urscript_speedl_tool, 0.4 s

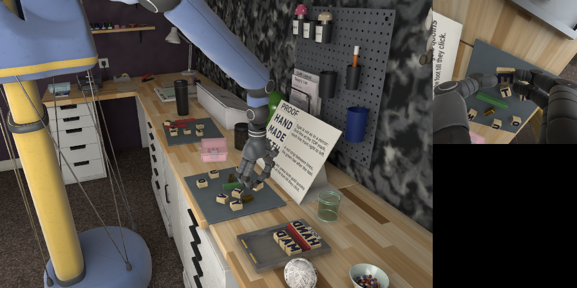R 118 621 1028, 0 100 0, -76 0 -65, 28, tips 0 -25 159, 15 25 160, -15 25 160. Base. Camera 1460, -2 41 91, 100 4 0

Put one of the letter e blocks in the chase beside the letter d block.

speedl(in_tool([0.257, 0.120, 0.030, 0.01, 0.00, 0.55]), a=5)
rq_move(232)
set_thumb([0.000, 0.000, 0.000])
set_index([0.000, 0.000, 0.000])
set_middle([0.000, 0.000, 0.000])
set_base([0.000, 0.000, 0.000])
